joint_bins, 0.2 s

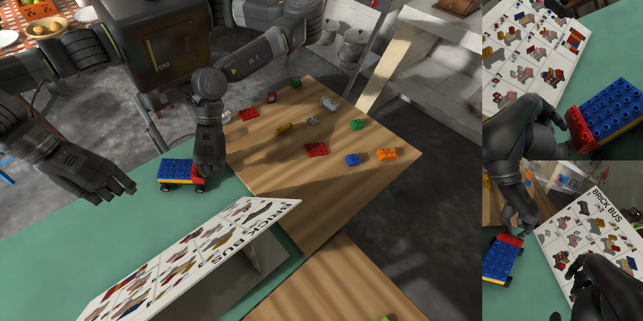R joints 136 80 -109 116 103 -67 2, 438 -317 162, 0 0 -100, 83 56 0, 35, tips 15 12 112, 15 81 113, 6 43 74, -10 40 66, -22 39 60. L joints 109 11 -98 103 67 -61 63, 455 -115 66, 0 0 -100, -78 63 0, 7, tips 15 -31 125, 15 -62 126, 6 -44 74, -10 -40 66, -21 -39 60. Torso joints 206. Base. Camera 768 -229 592, -44 32 -84, 59 80 -1

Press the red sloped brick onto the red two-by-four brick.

128 128 128 128 128 128 128 94 128 128 128 128 128 128 128 128 128 128 128 128 128 128 128 129 128 130 127 130 127 126 20 128 128 128 128 128 128 128 128 128 128 128 128 128 128 128 128 128 128 128
